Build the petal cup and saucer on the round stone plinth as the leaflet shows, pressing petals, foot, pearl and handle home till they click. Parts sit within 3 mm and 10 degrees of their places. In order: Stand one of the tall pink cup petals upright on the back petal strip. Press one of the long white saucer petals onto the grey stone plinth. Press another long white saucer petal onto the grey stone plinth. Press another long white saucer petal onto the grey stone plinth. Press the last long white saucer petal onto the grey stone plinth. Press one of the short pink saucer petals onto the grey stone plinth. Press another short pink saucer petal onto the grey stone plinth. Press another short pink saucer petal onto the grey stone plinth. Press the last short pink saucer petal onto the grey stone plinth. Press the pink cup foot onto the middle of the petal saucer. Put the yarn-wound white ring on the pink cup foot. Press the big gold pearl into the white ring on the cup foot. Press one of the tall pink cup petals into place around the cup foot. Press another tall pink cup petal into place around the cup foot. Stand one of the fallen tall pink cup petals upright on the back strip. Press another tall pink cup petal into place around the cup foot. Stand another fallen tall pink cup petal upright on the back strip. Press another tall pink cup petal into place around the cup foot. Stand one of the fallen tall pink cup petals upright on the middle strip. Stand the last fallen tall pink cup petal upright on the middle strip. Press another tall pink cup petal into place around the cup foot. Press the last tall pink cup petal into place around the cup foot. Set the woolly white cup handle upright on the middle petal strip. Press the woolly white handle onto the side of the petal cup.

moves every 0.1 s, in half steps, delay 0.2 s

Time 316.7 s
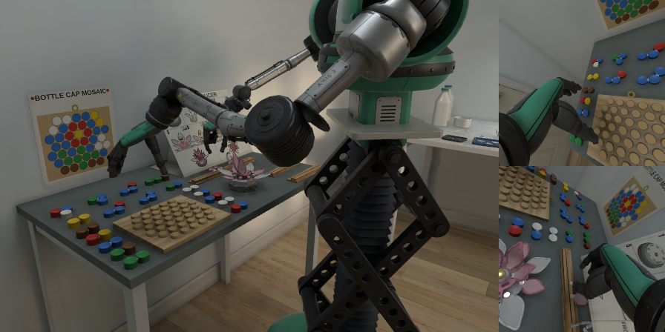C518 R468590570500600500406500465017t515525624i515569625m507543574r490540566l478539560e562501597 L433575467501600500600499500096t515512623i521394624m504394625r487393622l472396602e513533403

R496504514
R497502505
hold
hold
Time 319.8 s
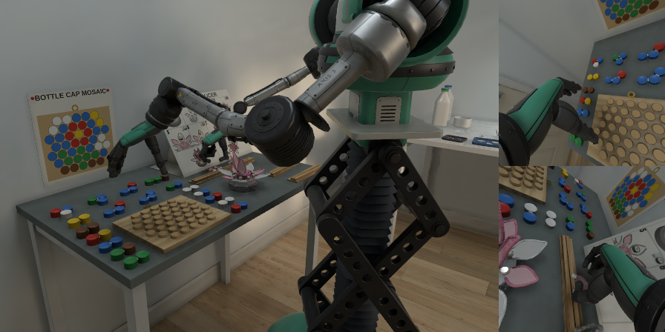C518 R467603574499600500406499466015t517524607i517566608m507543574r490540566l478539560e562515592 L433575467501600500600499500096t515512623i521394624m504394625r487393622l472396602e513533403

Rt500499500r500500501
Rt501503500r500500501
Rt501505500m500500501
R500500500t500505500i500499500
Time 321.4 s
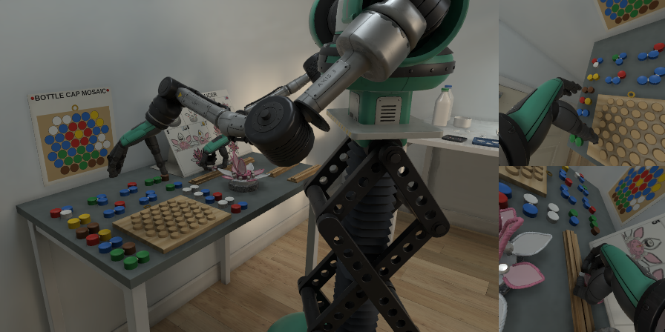C518 R467611573499600499405499468008t517531606i518564608m506543574r490540566l479539559e562521589 L433575467501600500600499500096t515512623i521394624m504394625r487393622l472396602e513533403

R500502500
hold
R500504500
hold
R502504499
hold
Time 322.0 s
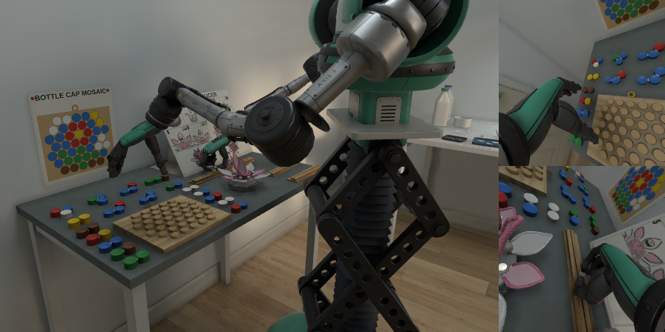C518 R467612573499600499405499468008t517531606i518564608m506543574r490540566l479539559e562521589 L433575467501600500600499500096t515512623i521394624m504394625r487393622l472396602e513533403

R501504502
hold
R500504500
Rt500499501
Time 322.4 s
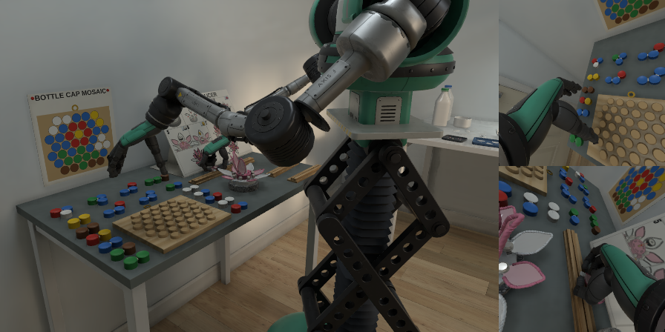C518 R467612573499600499405499468008t518531606i518564608m506543574r490540566l479539559e562522589 L433575467501600500600499500096t515512623i521394624m504394625r487393622l472396602e513533403

hold
hold
hold
hold
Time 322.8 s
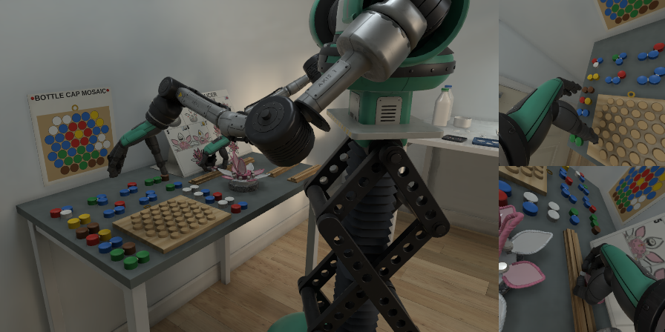C518 R467612573499600499405499468008t518531606i518564608m506543574r490540566l479539559e562522589 L433575467501600500600499500096t515512623i521394624m504394625r487393622l472396602e513533403

Rt500498502
hold
hold
R503502500t500503501i500497500
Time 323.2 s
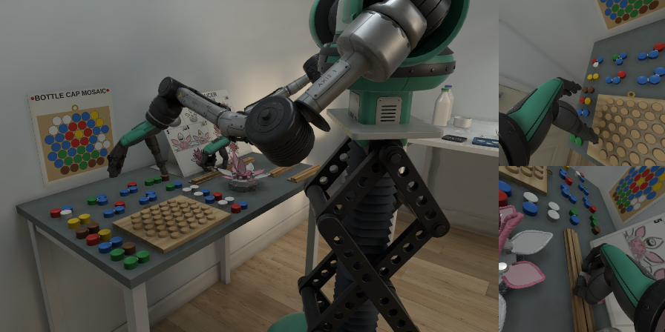C518 R467612573499600499405499468008t517530606i518564608m506543574r490540566l479539559e562522589 L433575467501600500600499500096t515512623i521394624m504394625r487393622l472396602e513533403

Rt500505500i501495500
Ri500499500
Ri500500499
hold
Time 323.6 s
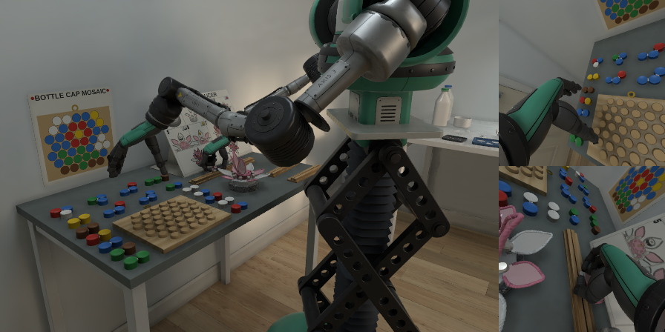C518 R467612573499600499405499468003t518534606i518563608m506543574r490540566l479539559e562521589 L433575467501600500600499500096t515512623i521394624m504394625r487393622l472396602e513533403

hold
R499502498t500501501
hold
hold
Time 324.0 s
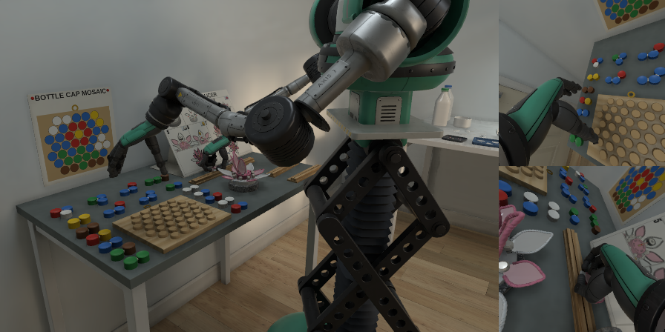C518 R467612573499600499405499468003t517536606i518564608m506543574r490540566l479539559e562522589 L433575467501600500600499500096t515512623i521394624m504394625r487393622l472396602e513533403

Rt500501500
hold
Rt500501500
Rt500501501
R500500500
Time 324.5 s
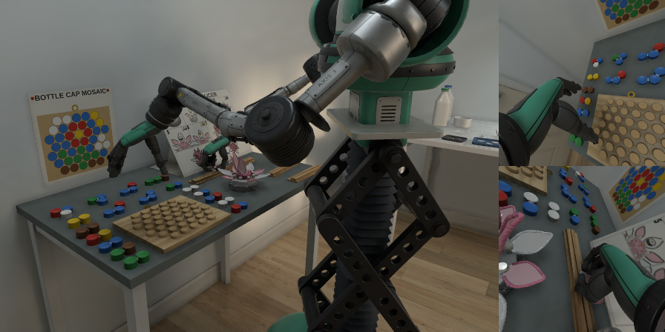C518 R467612573499600499405499468002t517537606i518564608m506543574r490540566l479539559e562522589 L433575467501600500600499500096t515512623i521394624m504394625r487393622l472396602e513533403

R500494500
R500486500t500498500i500498500m500500499
R500478500i500498499m500500498r500500498l500500498
R500478500i500498499m500500497r500500497
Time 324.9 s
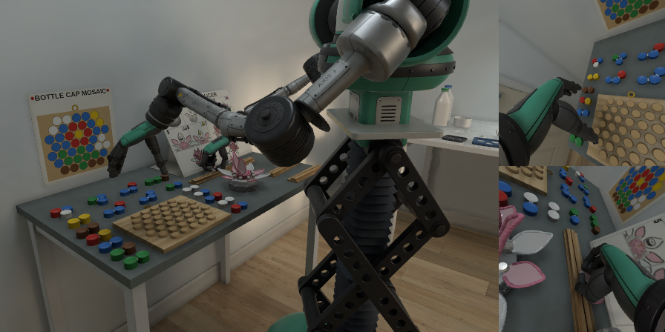C518 R467611573499600499405499468001t517537607i518563608m506543574r490540566l479539559e562521589 L433575467501600500600499500096t515512623i521394624m504394625r487393622l472396602e513533403

R500484500i500499500m500500501r500500501l500500501
R500490500t500503501i500496501r500500502
R500494500
Rt500503500i500495500
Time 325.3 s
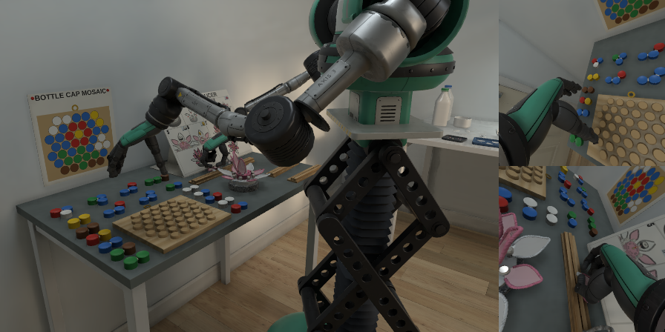C518 R467608573499600499405499468001t517536606i518561608m507543573r490540566l478539559e562518591 L433575467501600500600499500096t515512623i521394624m504394625r487393622l472396602e513533403

Ri501495500
Ri501495500
Rt500496500i501495500
Rt500493500i499507499
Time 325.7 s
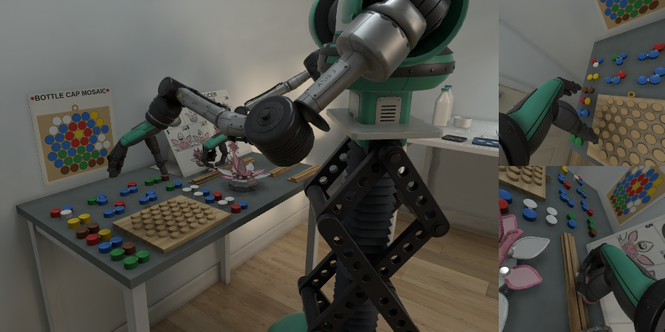C518 R467607573499600499405499468000t517539606i519556608m507543574r490540566l478539560e562518591 L433575467501600500600499500096t515512623i521394624m504394625r487393622l472396602e513533403

Rt500492500i498510499
hold
hold
R500498500
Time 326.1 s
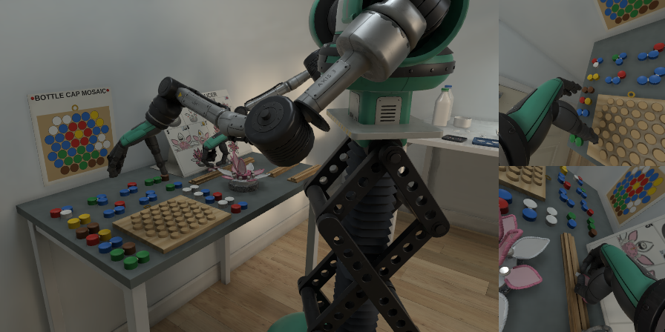C518 R467607573499600499405499468007t517531606i518562607m507543574r490540566l478539560e562518591 L433575467501600500600499500096t515512623i521394624m504394625r487393622l472396602e513533403

R500490500
R500482500
R500478503
R501478502
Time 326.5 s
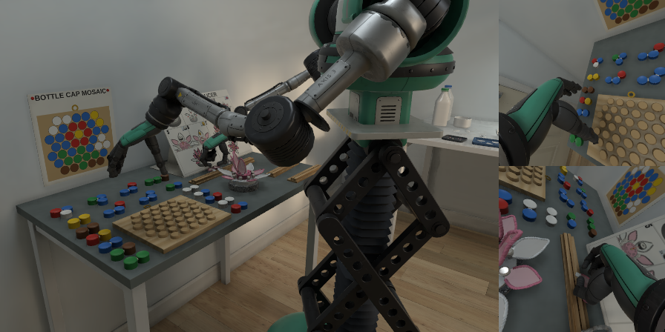C518 R467606573499600499405499468008t517530606i518564607m507543574r490540566l478539560e563517591 L433575467501600500600499500096t515512623i521394624m504394625r487393622l472396602e513533403

R500484503
R500492500
R500496500
hold
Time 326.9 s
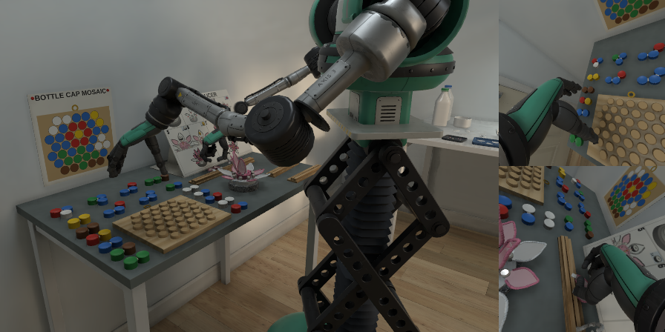C518 R467603573499600499405499468008t517530606i518564607m507543574r490540566l478539560e563514593 L433575467501600500600499500096t515512623i521394624m504394625r487393622l472396602e513533403

hold
R500500500
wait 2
R499508498500502500500
R499518496
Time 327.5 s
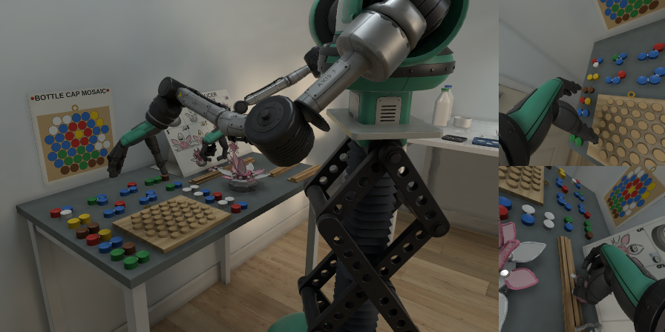C518 R467602573499600499405499468008t517530606i518564607m507543574r490540566l478539560e563514593 L433575467501600500600499500096t515512623i521394624m504394625r487393622l472396602e513533403

R499526496503502500500
R497528497
R499528498
R502524499
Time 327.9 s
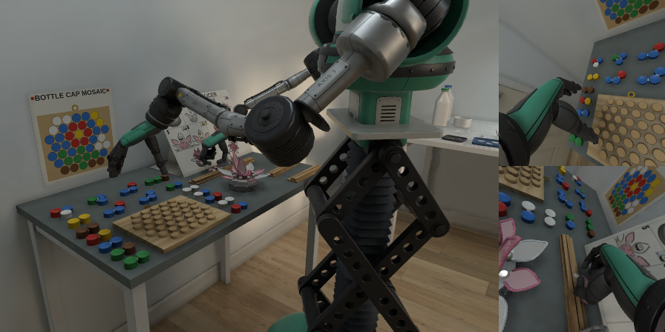C518 R466608573499600501405499469008t517530606i518564607m507543574r490540566l478539560e562518591 L433575467501600500600499500096t515512623i521394624m504394625r487393622l472396602e513533403

R500518500
R500510500
hold
hold
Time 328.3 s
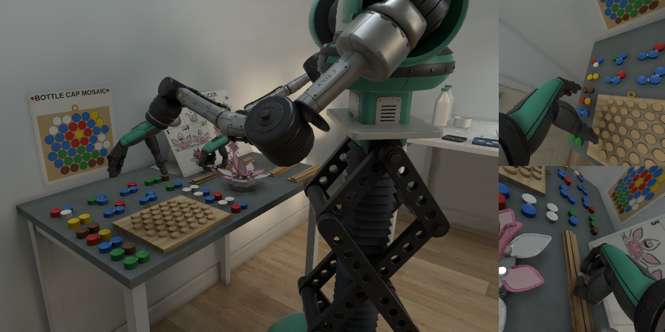C518 R466611573499600501405499469008t517530606i518564607m507543574r490540566l478539560e562521589 L433575467501600500600499500096t515512623i521394624m504394625r487393622l472396602e513533403

hold
R500500500
R500502500
R500504500
hold
R500502500
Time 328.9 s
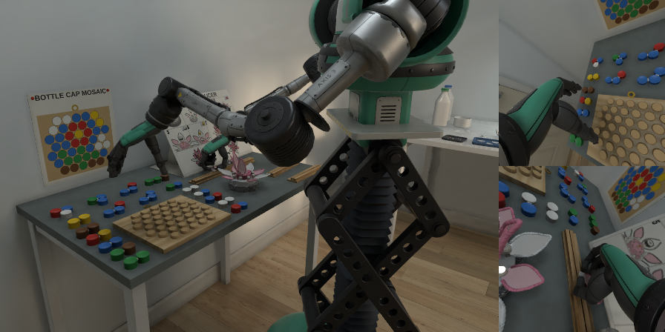C518 R466611573499600501405499469008t517530606i518564607m507543574r490540566l478539560e562522589 L433575467501600500600499500096t515512623i521394624m504394625r487393622l472396602e513533403

R500502500
R500504500
hold
R500504500
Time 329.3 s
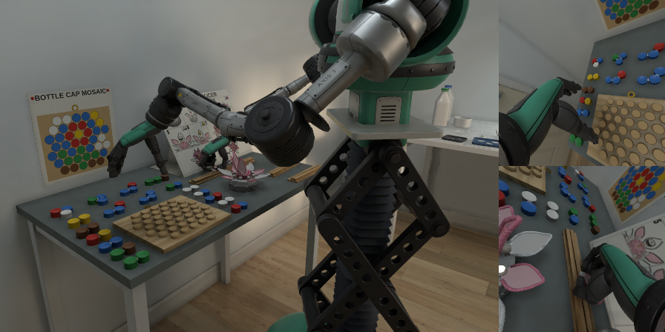C518 R466612573499600501405499469008t517530606i518564607m507543574r490540566l478539560e562522589 L433575467501600500600499500096t515512623i521394624m504394625r487393622l472396602e513533403

hold
Rt501500501
hold
hold
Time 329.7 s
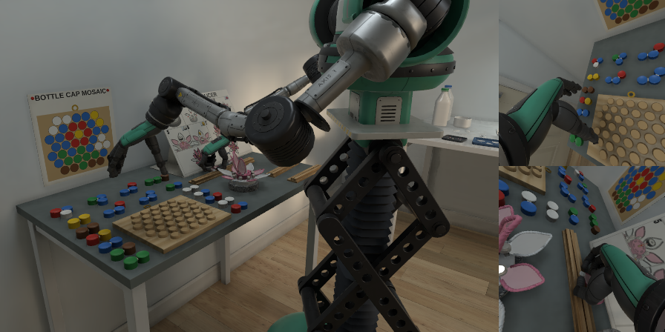C518 R466612573499600501405499469008t517531606i518564607m507543574r490540566l478539560e562522588 L433575467501600500600499500096t515512623i521394624m504394625r487393622l472396602e513533403

hold
Rt501499502
Rt500504501i500496501
R502502499
Ri501495500
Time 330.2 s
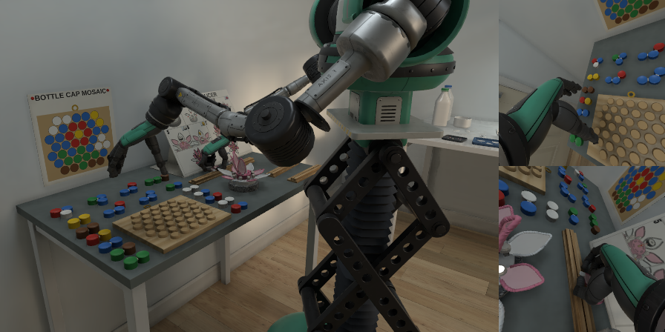C518 R466612573499600501405499469008t518530606i518564607m507543574r490540566l478539560e561522589 L433575467501600500600499500096t515512623i521394624m504394625r487393622l472396602e513533403

Rt500503500
Ri500499499
Rt500502500
Rt500502500
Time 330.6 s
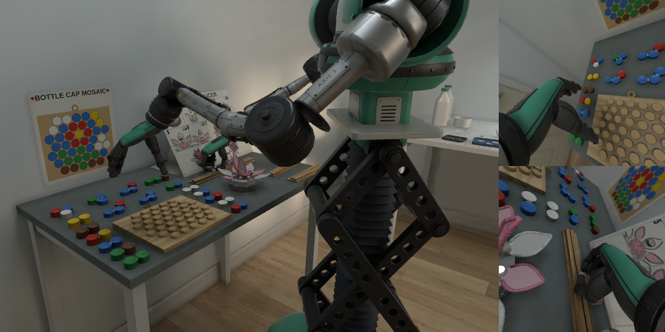C518 R466612573499600501405499469002t517535606i518560608m507543574r490540566l478539560e562522589 L433575467501600500600499500096t515512623i521394624m504394625r487393622l472396602e513533403

hold
Rt500502501
Rt500502501
hold
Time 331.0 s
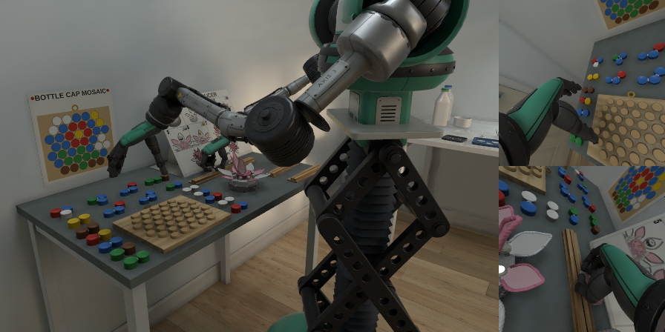C518 R466612573499600501405499469000t517537606i518561608m507543574r490540566l478539560e562522589 L433575467501600500600499500096t515512623i521394624m504394625r487393622l472396602e513533403

hold
Rt500501501
R500500500
R500494500t500496500
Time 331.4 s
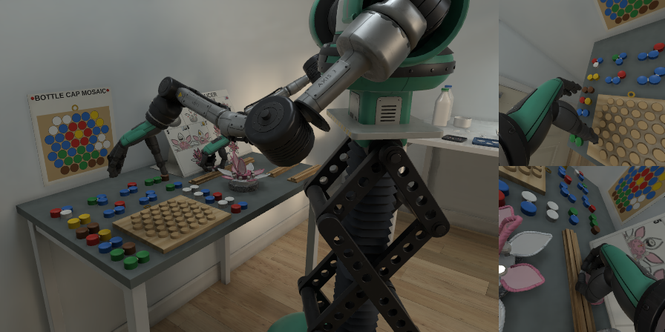C518 R466612573499600501405499469000t517538606i518561608m507543574r490540566l478539560e562522589 L433575467501600500600499500096t515512623i521394624m504394625r487393622l472396602e513533403

R502486499t500498499i500497499m500500499r500500499l501500498
R500478500t500499499m500500497r500500497
R500478500l500500497
R500484500t500500501m500500501r500500501l500500501
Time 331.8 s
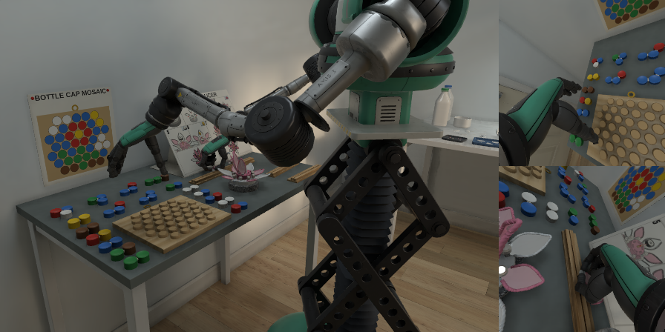C518 R466610573499600501405499469000t517536606i518559608m507543574r490540566l479539559e562520590 L433575467501600500600499500096t515512623i521394624m504394625r487393622l472396602e513533403

R500492500t500503501i500496501
hold
R500498500t500504500i500495500
Rt500504500i501495499
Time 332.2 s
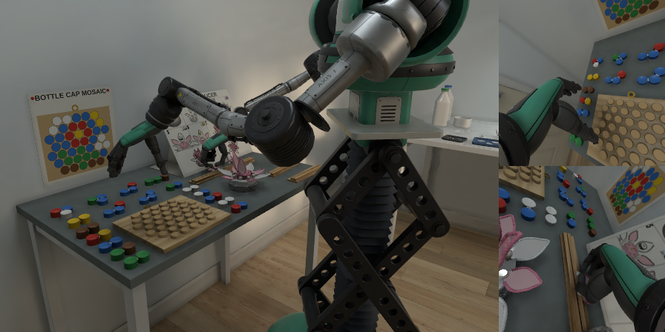C518 R466608573499600501405499469000t517538606i518557608m507543574r490540566l479539559e562519590 L433575467501600500600499500096t515512623i521394624m504394625r487393622l472396602e513533403

Rt500499499i500499499
R498500501498502501500t500498500i500501500
R498500504497508505500t500494500i499505500
R498500504497510505500t500492502i499508500
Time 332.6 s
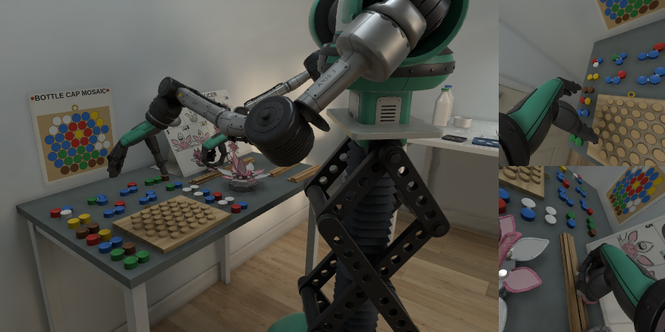C518 R466607573499600500405499470000t517540606i519554608m507543574r490540566l479539560e562519590 L433575467501600500600499500096t515512623i521394624m504394625r487393622l472396602e513533403

Rt500492500i499509500
R499498498
hold
hold
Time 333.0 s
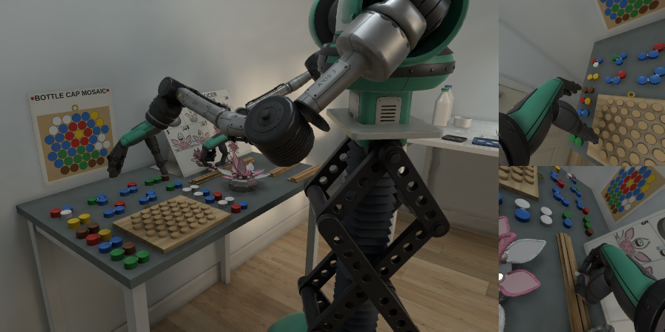C518 R466608573496600499404496474005t517532607i518562608m507543574r490540566l479539560e563519590 L433575467501600500600499500096t515512623i521394624m504394625r487393622l472396602e513533403

hold
R500508500
R499516498
R499518498
R500514500
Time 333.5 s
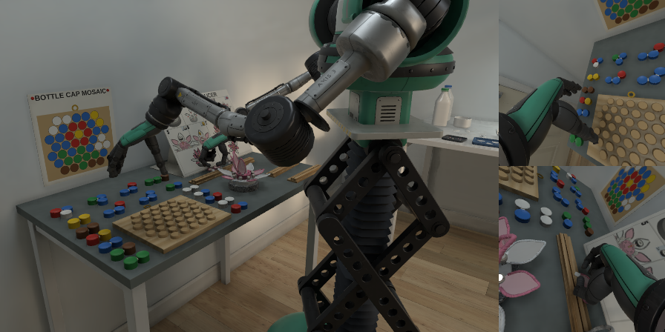C518 R466609573497600499404496474008t517531606i518564608m507543574r490540566l479539560e563520590 L433575467501600500600499500096t515512623i521394624m504394625r487393622l472396602e513533403

R500510500
R500506500
R500502500
hold
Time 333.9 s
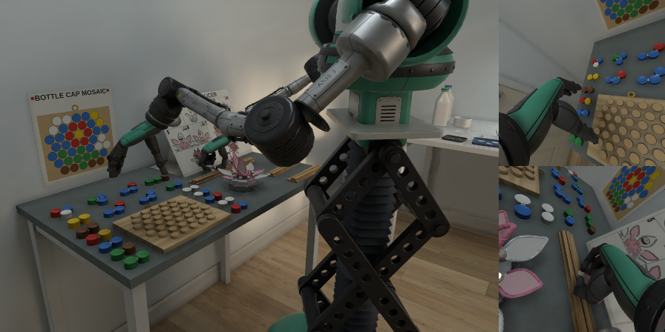C518 R466611573497600499404496474008t517531606i518564608m507543574r490540566l479539560e563522589 L433575467501600500600499500096t515512623i521394624m504394625r487393622l472396602e513533403

hold
Rt500505500i500495500
hold
Ri500495500
Ri501495500
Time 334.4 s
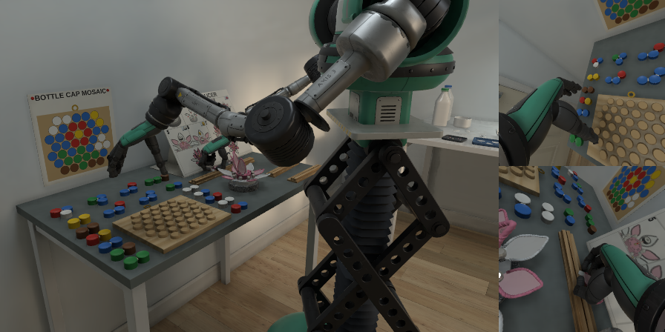C518 R466612573496600499404496474003t517534606i518560608m507543574r490540566l479539560e563522588 L433575467501600500600499500096t515512623i521394624m504394625r487393622l472396602e513533403

Rt500501500i501495500
Rt500501500i501495500
Rt500502500i500495499
Rt500499499i500498498
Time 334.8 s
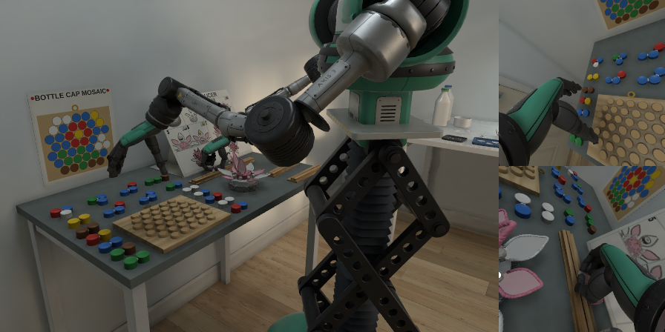C518 R466612573496600499404496474000t517536607i519556609m507543574r490540566l479539560e563522589 L433575467501600500600499500096t515512623i521394624m504394625r487393622l472396602e513533403

Rt501502498i501496497m500500498r500500497l500500498
Rm500500497
Rt501505498m500500497r500500497l501500497
R500500500m500500497r500500497
